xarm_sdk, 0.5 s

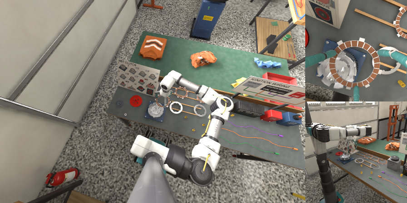R 441 98 147, 1 1 -100, -2 -100 -1, 115, tips 0 -61 199, 55 33 199, -57 34 199. Base. Camera 31 18 1116, 34 15 -93, 41 -91 0
arm.set_servo_cartesian([440.5, 97.8, 146.9, -179.6, -0.3, -1.2])
arm.set_gripper_position(560)
arm.move_thumb(0.0, -61.2, 198.9)
arm.move_index(55.5, 33.4, 199.3)
arm.move_middle(-56.7, 33.9, 199.3)
base.move(0.0, 0.0, 0.0)

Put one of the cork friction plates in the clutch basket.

arm.set_servo_cartesian([359.9, 128.5, 110.3, -179.9, 0.3, -6.9])
arm.set_gripper_position(490)
arm.move_thumb(0.0, -39.2, 197.9)
arm.move_index(25.1, 14.7, 197.3)
arm.move_middle(-26.2, 14.9, 197.4)
